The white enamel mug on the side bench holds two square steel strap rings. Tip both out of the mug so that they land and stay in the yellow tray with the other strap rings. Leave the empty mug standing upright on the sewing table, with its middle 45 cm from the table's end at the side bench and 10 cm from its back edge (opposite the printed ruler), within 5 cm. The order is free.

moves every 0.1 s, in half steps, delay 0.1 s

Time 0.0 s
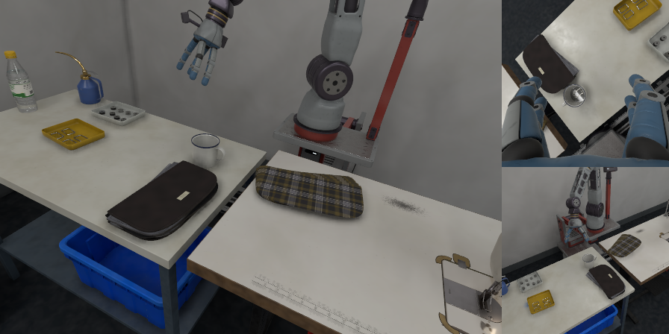C534 R462571467462588471459512590126t518426647i518574647m482574647r482426647e566466495

hold
B500499501
B500495505
B500489510
B500482516
B500476521
B499471527
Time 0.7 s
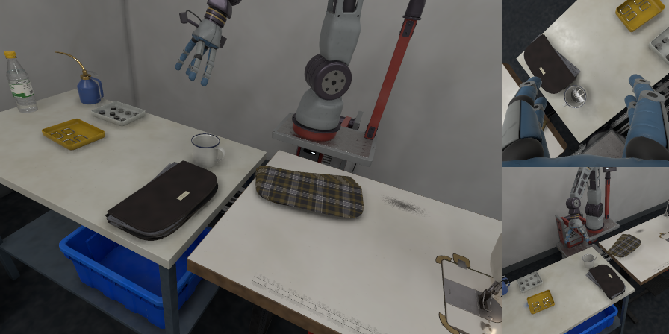C534 R461571465463588470456512589126t518426647i518574647m482574647r482426647e563466496

B498465532
B498460536
B496454540
B494449544
B492444548
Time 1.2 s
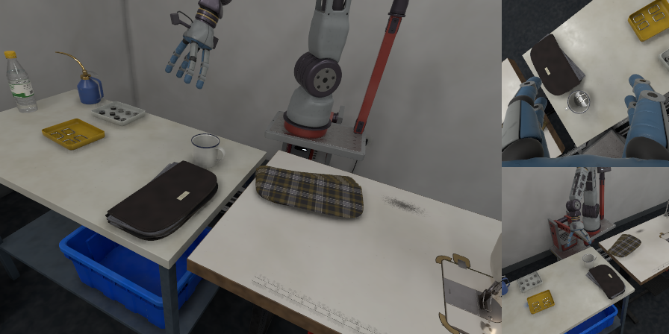C534 R457571457467588465445512583126t518426647i518574647m482574647r482426647e554466501

B490440552
B487437555
B483433558
B479431559
B476429561
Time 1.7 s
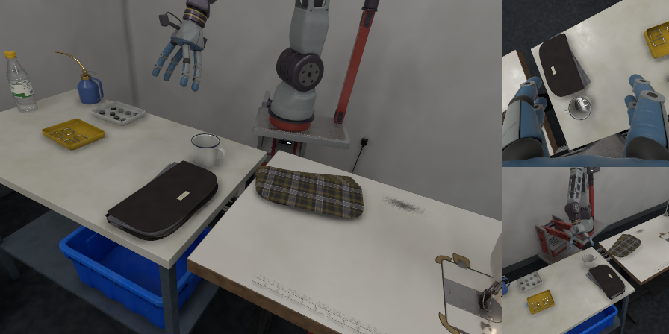C534 R453571450474588460431512571126t518426647i518574647m482574647r482426647e539466512

B473429562
B469428564
B465429564
B462431564
B460434563
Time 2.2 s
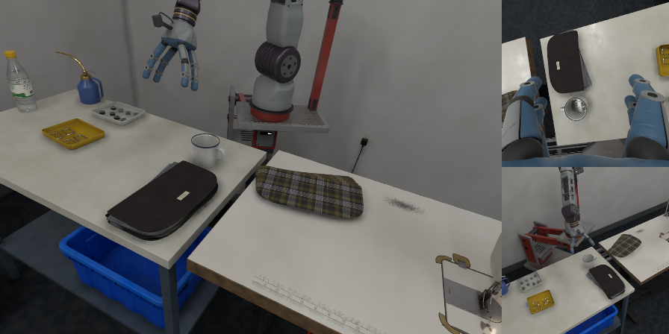C534 R450571448484588455417512554126t518426647i518574647m482574647r482426647e521466529

B458438562
B456442560
B455446558
B456450556
B457454554
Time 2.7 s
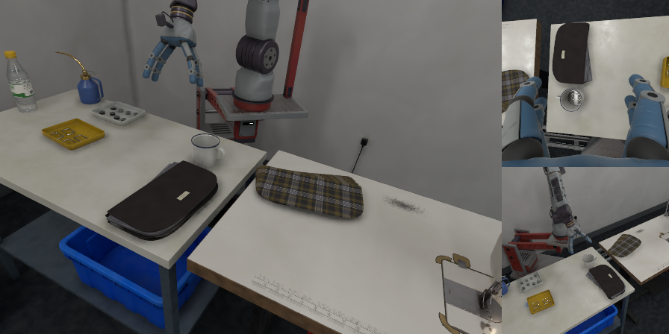C534 R452571454494588453407512535126t518426647i518574647m482574647r482426647e505466549

B458460550
B459465546
B463469542
B467473538
B470478534
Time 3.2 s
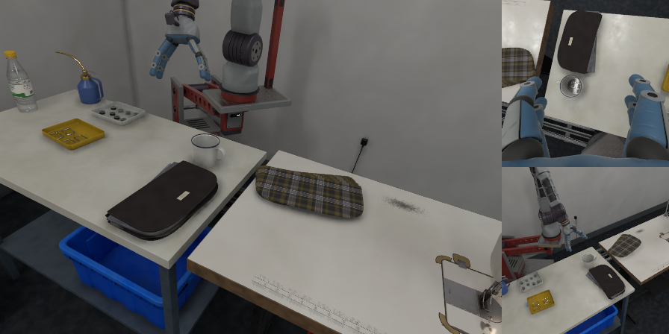C534 R456571463502588452403512519126t518426647i518574647m482574647r482426647e493466565

B474483529
B478486524
B483489518
B488493513
B493496507
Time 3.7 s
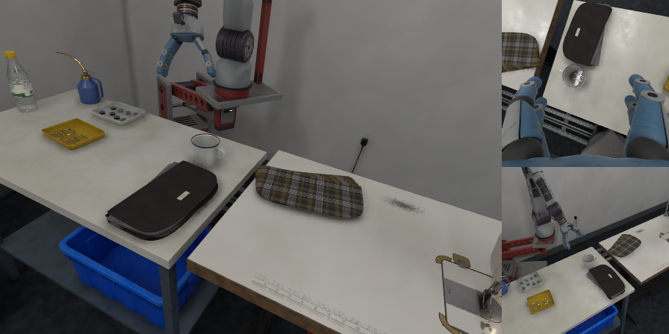C534 R459571469506588453401512510126t518426647i518574647m482574647r482426647e487466574

hold
hold
hold
hold
R504510501500496498500t500501500i500499500m500499500r500501500
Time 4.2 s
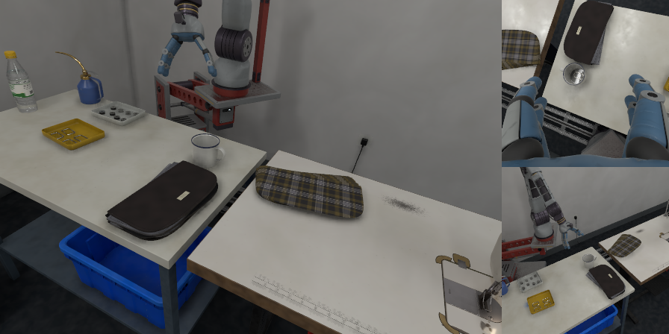C534 R459571470507588453401512509126t518426647i518574647m482574647r482426647e487466574

R510520502501490496500t500504500i500496500m500496500r500504500
R519538504499480494500t500505500i500495500m500495500r500505500
R525552506498474491500t500504500i500496500m500496500r500504500
R528558504496472491500t500504500i500496500m500496500r500504500
R526558504494470490500t500503500i500496500m500496500r500504500
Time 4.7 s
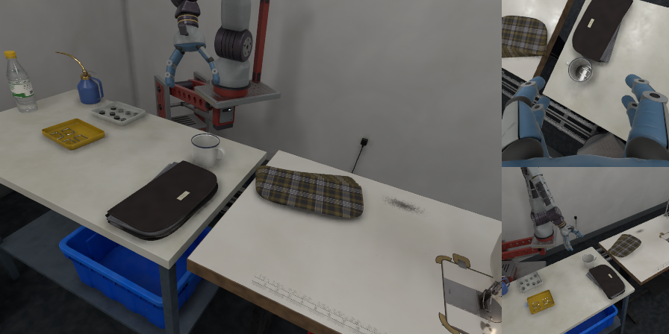C534 R464581471519587454402518492119t518432647i518568647m482568647r482432647e483467567

R524554501490472491500t500503500i500496500m500496500
R520552501487474493500t500501500i500500499m500500499r500500499
R516548500484478496500t500508502i500486502m500486502r500514502
R511546498484480498500t500499500i500500499m500500499r500501500
R504544499481482502500t500502500i500495501m500495501r500505501
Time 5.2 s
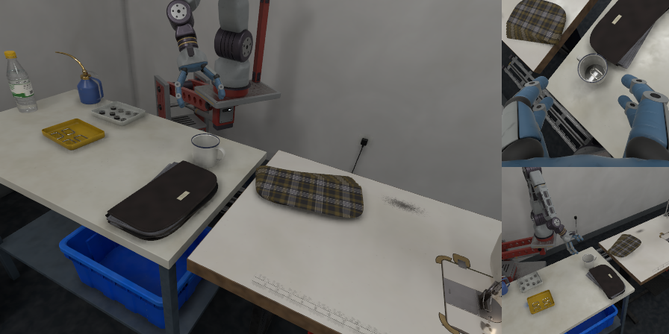C534 R469594471534580451407520469103t518439648i518558648m482558648r482442648e476469554

R500544498479484503500t500498499i500506499m500506499r500494499
R496544499480486508500r500496499
R490544500481488512500
R485538501483492512500
R485534503485494513500
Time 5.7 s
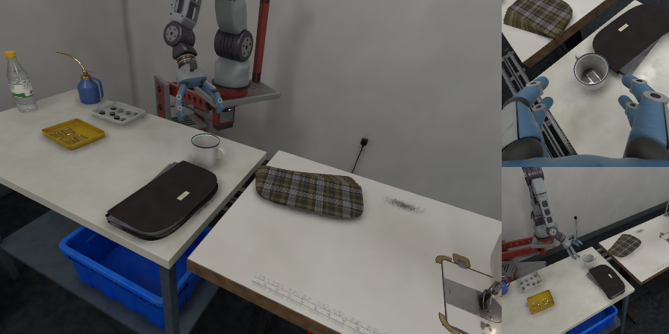C534 R468605470534573441410508457110t518437647i518563647m482563647r482437647e468474543

R487526503490496510500
R491518502494498507500
hold
R500502500500500502500
hold
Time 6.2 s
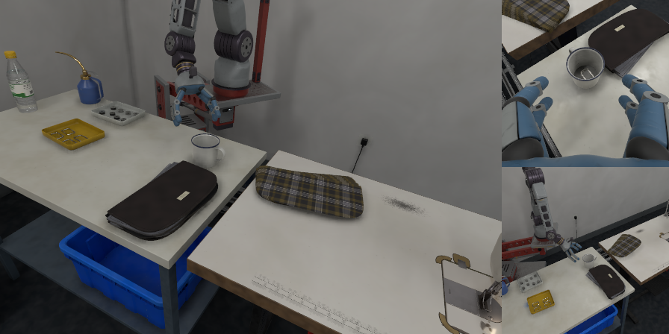C534 R466609471531572438411500455111t518437647i518563647m482563647r482436647e465476540

hold
R504510491
R511522480
R518540465
R522548458t500502500i500499500m500499500r500501500
R521552453t500505500i500496500m500496500r500504500
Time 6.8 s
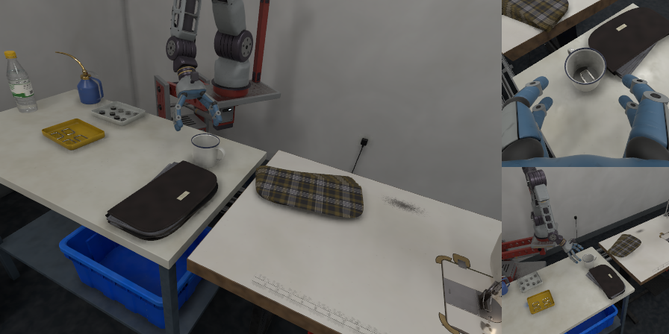C534 R468615466531572439411500455111t518437647i518563647m482563647r482436647e464481530

R520548455r500504500
R519542463t500502500i500499500m500499500r500501500
R515536469t500507501i500488502m500488502r500512502
R512530474t500498500i500499500m500499500r500501500
R511526478t500500499i500497499m500497499r500503499
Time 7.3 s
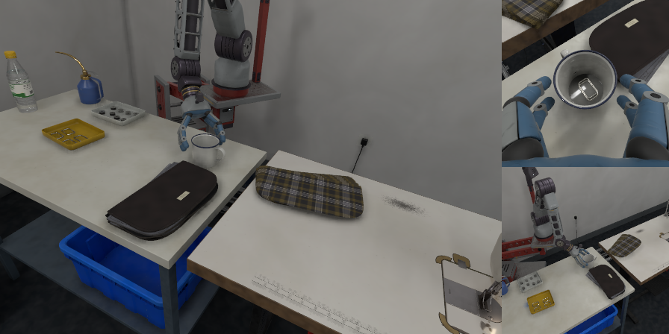C534 R473626456531572438411500455096t518444648i518556648m482556648r482444648e463489517

R507518485t500501499i500499499m500499499r500501499
R505510489
R503504495t500504500i500498500m500498500r500502500
Rt500513501i500480500m500480500r500520500
Rt500501500i500499500m500499500r500501500
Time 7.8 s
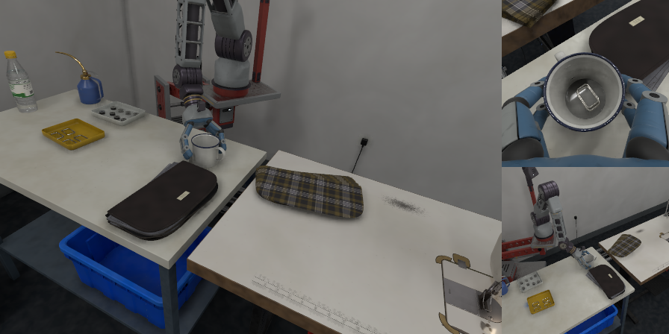C534 R475629453531572438411500455091t518446647i518553647m482553647r482446647e464492513

Rt500506500i500491500m500491500r500509500
Rt500495499i500501499m500501499r500499499
Rt500501499i500501499m500501499r500499499
Rt500503500
Rt500506500i500503500m500502500
Rt500506500r500499500
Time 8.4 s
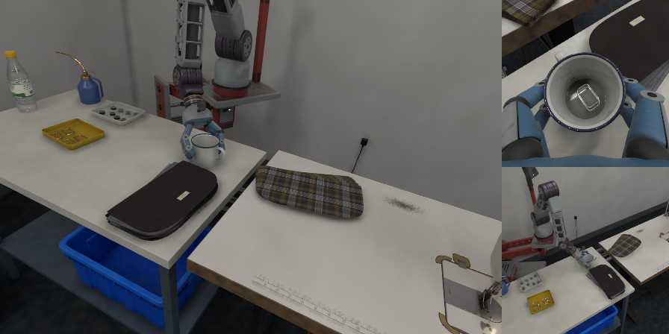C534 R475629453531572438411500455079t518452647i518547646m482548646r482452646e464492513

Rt500504500
Rt500499500i500499500m500499500r500502500
Rt500505500i500489500m500489500r500511500
Rt500514499i500476498m500476498r500524498
Rt500524496i500465493m500465493r500535493
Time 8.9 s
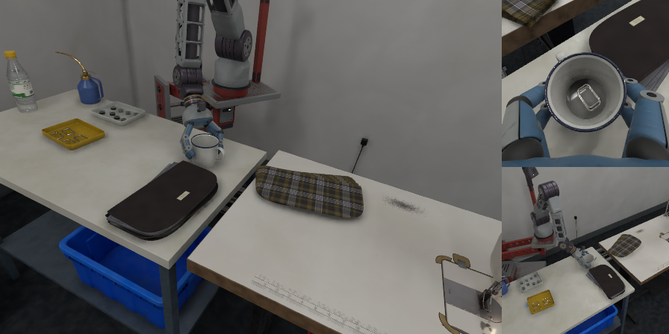C534 R475629453531572438411500455070t518457647i518544647m482545647r482456646e464491513

Rt500524495i500465492m500464492r500535492
hold
Rt500522496r500534493
Rm500464492
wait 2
R500490502
R498476502
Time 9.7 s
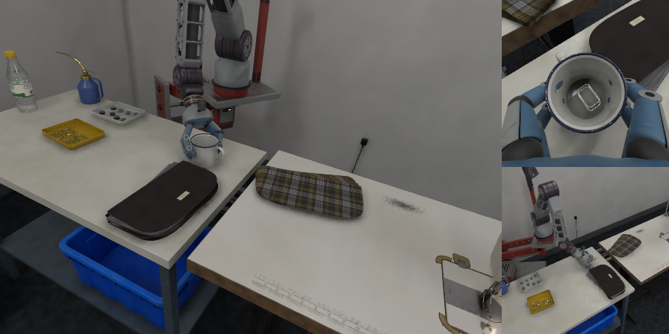C534 R475629453531572438411500455068t519459646i518543647m482545647r482457646e464491514

R487452503498498500500
R478436505498494500500
R472440508500492500500
R470460507500490500500
R479480503
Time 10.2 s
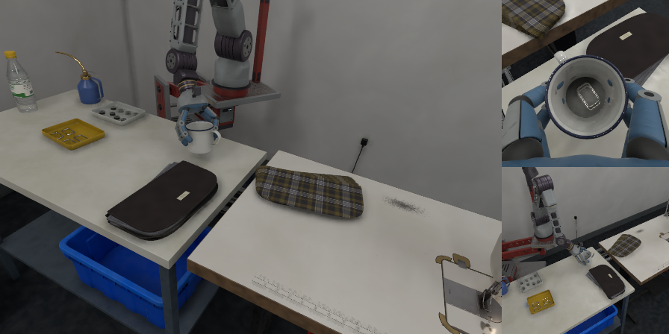C534 R470616455534572440413500450065t519460646i518541647m482545647r482457646e464483525

hold
hold
hold
R491494504500496500500
R480488506502492500500
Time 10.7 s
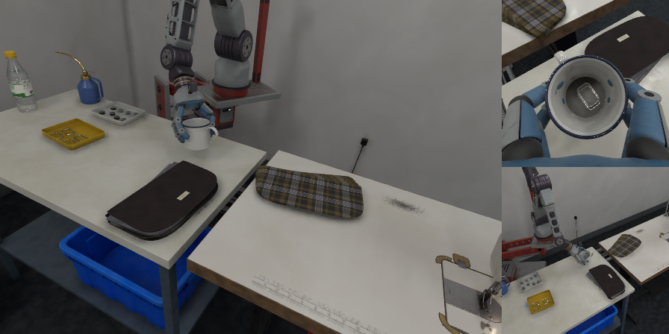C534 R468615455536572440414500449065t519460646i518541647m482545647r482457646e463483526

R461480510506488501500
R448478513510486502500
R435476516513484505500
R431480515519484508500
R422484517524484512500
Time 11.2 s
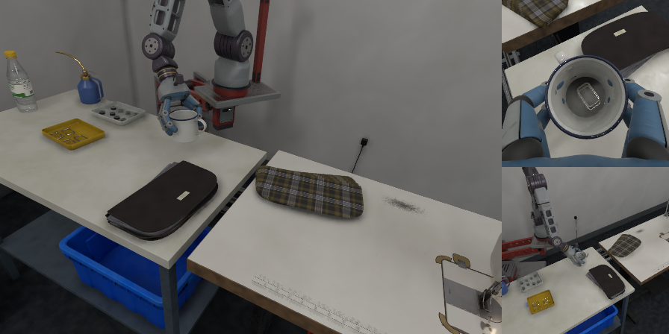C534 R455610459540578452421503439065t519460646i518541647m482545646r482457646e458481532

R414486519526484512500
R402488523526484512500
R396490525526484514500
R393494527524486514500
R393496527524486514500
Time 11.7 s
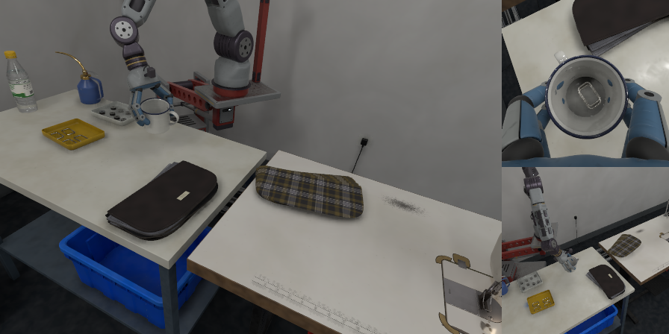C534 R430607465535590476430509430065t519460646i518541647m482545646r482457646e451484533

R393500527522486513500
R393500527519486515500
R395500529519486515500
R395502529517486514500
R393504527517488514500
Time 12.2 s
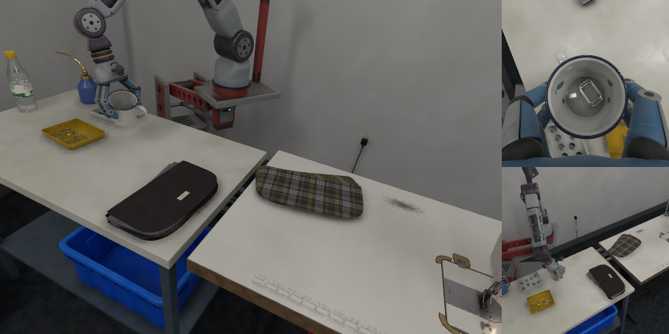C534 R402608474526596495437513424065t519460646i518541647m482545646r482457646e440490530

R395506527518488512500
R395506527515488514500
R395506527515488514500
R395508527515488514500
R396510525515488514500
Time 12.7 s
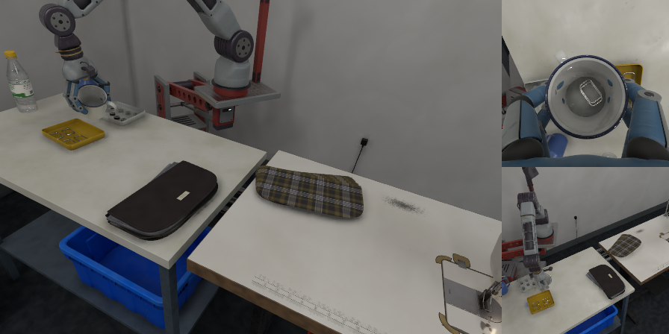C534 R375609481515598511443518420065t519460646i518541647m482545646r482457646e429500527

R395510527515486516500
R396512525515488516500
R400514526513490515500
R406514524513490515500
R430510519509492512500
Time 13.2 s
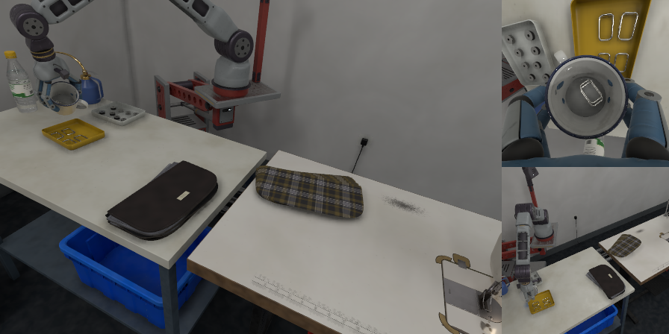C534 R348612489500597524448521417065t519460646i518541647m482544646r482457646e418512526

R455508510506496508500
R479504503503498505500
hold
hold
hold
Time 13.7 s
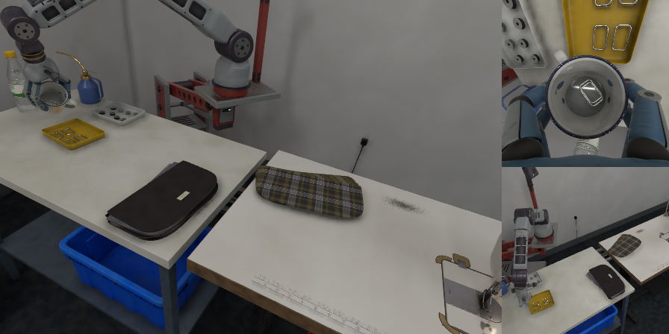C534 R342613491496596527448521417065t519460646i518541647m482544646r482457646e416516525

hold
hold
R502498500505500505500i501468492m501464492r501535492
R504500499511500513500
R507504495518500520500
R509508496523500526500
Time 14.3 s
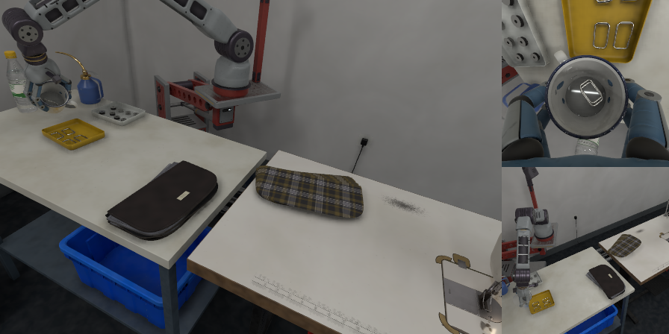C534 R342613491489594533447523418065t519460646i518541647m482545646r482457646e418515523

R511512496526500529500
R512516494526500531500
R514516493526500531500
R514512493526498531500
R514512493526498531500
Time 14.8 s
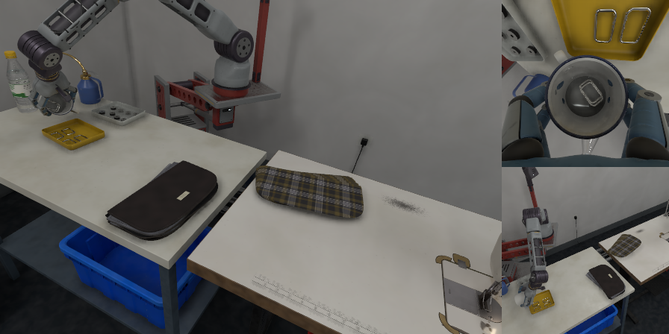C534 R345616490466578553441526424065t519461646i518541647m482545646r482457646e424517514

R512510492526500531500
R513508489524500530500
R513506489524500528500i501468492m501464492r501535492
R513502489524500528500t499520497i501468493m501464492r501535493
R510502490521500525500i501468493m501464492r501535493
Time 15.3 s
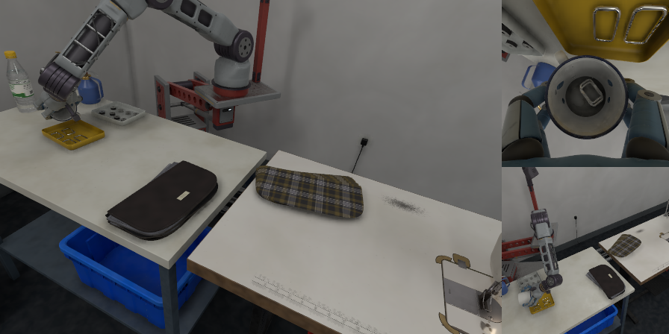C534 R348618488449554567434526429065t519460646i518541647m482544646r482457646e428526504

R510500492518500520500i501468492m501464492r501535492
R508498494514500518500i501468492m501464492r501535492
R508498494515500516500i501468492m501464492r501535492
R508494494513500515500i501468492m501464492r501535492
R508494494513500513500i501468492m501464492r501535492
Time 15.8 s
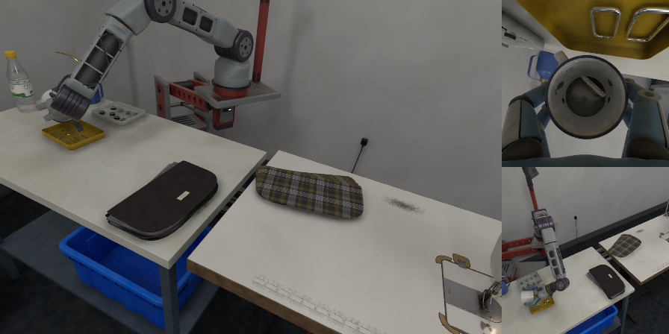C534 R349617486442536573430524433065t518460646i518541647m482545646r482457646e430533499

R505488495513500513500i501468492m501464492r501535492
R506488493513500515500i501468492m501464492r501535492
R508488494511500515500i501468492m501464492r501535492
R508490494511500515500i501468492m501464492r501535492
R505488495513500513500i501468492m501464492r501535492
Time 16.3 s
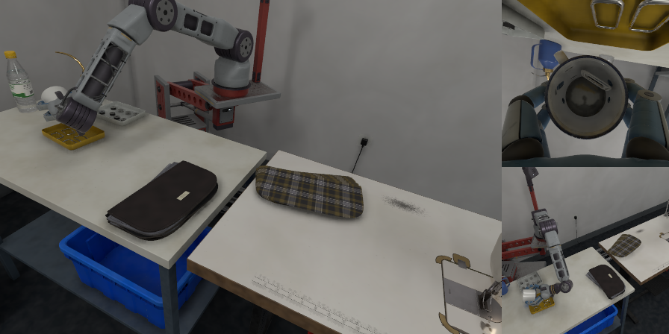C534 R351613485438520576427522435065t518460646i518541647m482545646r482457646e431537496

R505492495512500511500i501468492m501464492r501535492
R505494497508500508500i501468492m501464492r501535492
R502498498503500505500i501468492m501464492r501535492
R502498498i501468492m501464492r501535492
R509492496i501468492m501464492r501535492
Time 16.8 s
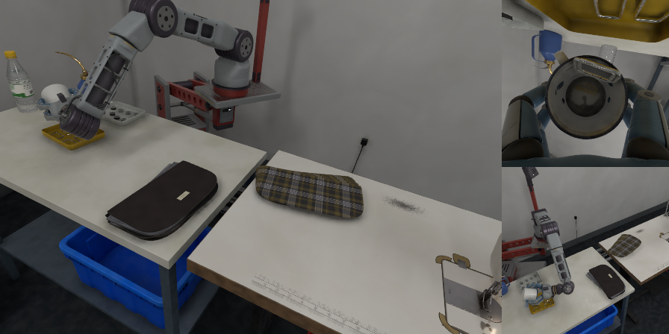C534 R352612484438512577426521436065t518460646i518541647m482545646r482457646e431540494

R520486494498500498500i501468492m501464492r501535492
R540476487492500492500i501468492m501464492r501535492
R557468482487500485500i501468492m501464492r501535492
R566468478482500480500i501468492m501464492r501535492
R568474479481500477500i501468492m501464492r501535492
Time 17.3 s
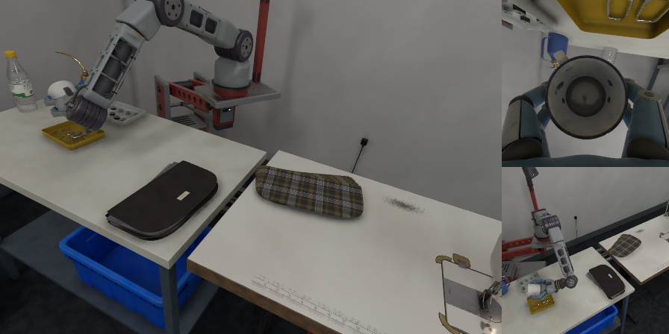C534 R363606481439524575428523434065t518460646i518541647m482545646r482457646e439529495

R571476477481502477500i501468492m501464492r501535492
R573478476481502477500i501468492m501464492r501535492
R562482479484502480500i501468492m501464492r501535492
R549486484489500485500i501468492m501464492r501535492
R526496494494502492500i501468492m501464492r501535492
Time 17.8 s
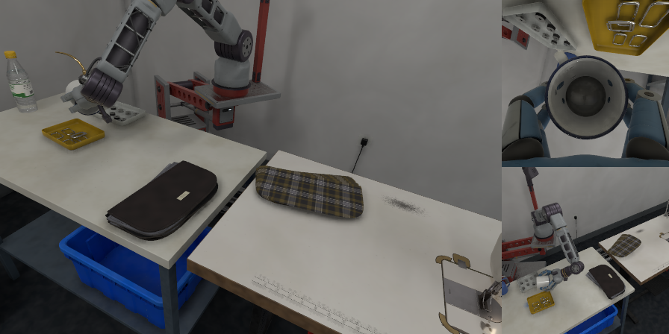C534 R379602475445545571432525431065t518460646i518541647m482545646r482457646e448515498

R509498498i501468492m501464492r501535492
Ri501468492m501464492r501535492
Ri501468492m501464492r501535492
R502498498i501468492m501464492r501535492
R513496495497500497500i501468492m501464492r501535492
R531494489494500492500i501468492m501464492r501535492
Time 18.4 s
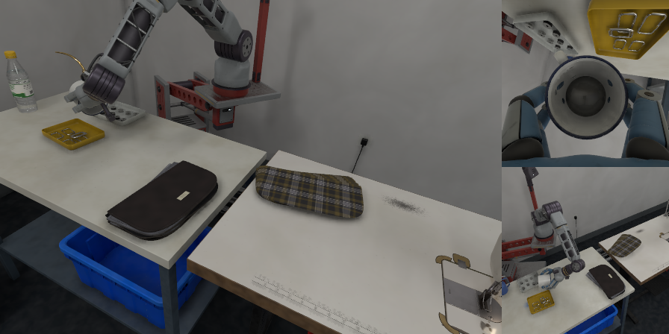C534 R381602475446546570432525431065t518460646i518541647m482545646r482457646e449514498

R560488481489500485500i501468492m501464492r501535492
R582486474484500480500i501468492m501464492r501535492
R597482469480502479500i501468492m501464492r501535492
R604486468481504477500i501468492m501464492r501535492
R606486467481502477500i501468492m501464492r501535492
